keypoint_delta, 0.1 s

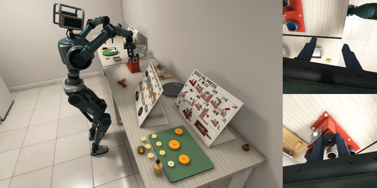R -135 611 1606, 0 100 0, -98 0 22, 27. L -348 496 1700, 0 100 0, -99 0 -16, 62. Base. Camera 785, -3 55 83, 100 5 0

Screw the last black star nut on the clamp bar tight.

R499499499491500502510500499 L500499500 B500500500
